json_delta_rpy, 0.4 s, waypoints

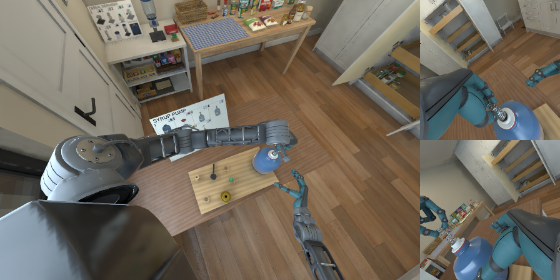R 570 -52 984, 6 96 -27, 100 -6 0, 96, tips 15 -12 123, 21 106 124, 4 106 125, -13 107 122. L 600 65 1073, 0 0 -100, -97 23 0, 12, tips 15 -31 124, 24 -59 126, 6 -58 125, -10 -42 56. Base. Camera 196 51 1669, 25 36 -90, 82 -58 0

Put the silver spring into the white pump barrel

{"right": {"position": {"x": -0.2, "y": -0.1, "z": -0.1}, "thumb": {"thumb_x": -0.1, "thumb_y": 0.1, "thumb_z": 0.0}, "index": {"index_x": 0.0, "index_y": -0.1, "index_z": 0.0}}, "left": {"position": {"x": -0.7, "y": 0.5, "z": -19.0}, "rotation": {"roll": -0.1, "pitch": -0.2, "yaw": 0.0}, "grip": 0.00, "thumb": {"thumb_x": 1.1, "thumb_y": -11.1, "thumb_z": -3.6}, "index": {"index_x": -1.3, "index_y": 6.3, "index_z": -2.8}, "middle": {"middle_x": -0.3, "middle_y": 5.6, "middle_z": -3.1}, "ring": {"ring_x": 0.0, "ring_y": 0.0, "ring_z": -0.1}}}
